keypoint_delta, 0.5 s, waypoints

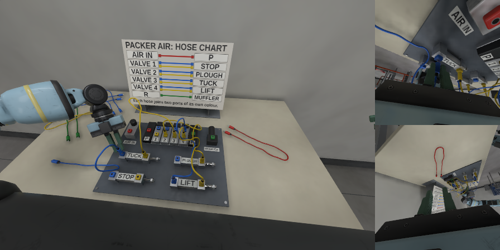R 551 271 239, -67 67 32, -43 0 -90, 25. L -272 439 251, 26 80 -53, 91 -2 42, 13. Base. Head 5 50. Camera 522, 0 76 64, 100 0 0

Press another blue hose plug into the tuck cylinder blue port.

R500500500 L501519499489500495511499505 B500500500
